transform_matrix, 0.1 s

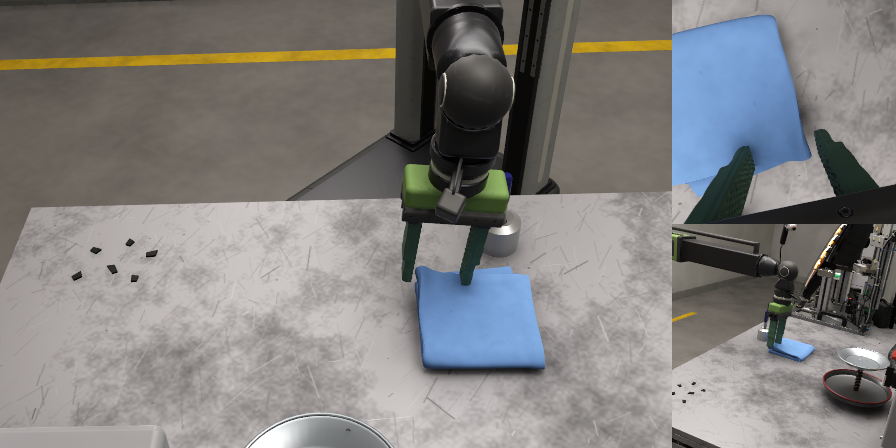R 649 558 40, 7 -8 -99, 69 -72 10, 60. Camera 1201 975 756, -50 -54 -68, -71 71 -4
matrix: 0.721 0.689 0.070 0.649 0.693 -0.717 -0.076 0.558 -0.002 0.103 -0.995 0.040; gripper: 0.060

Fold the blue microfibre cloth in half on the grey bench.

matrix: 0.721 0.689 0.070 0.649 0.693 -0.717 -0.076 0.558 -0.002 0.103 -0.995 0.036
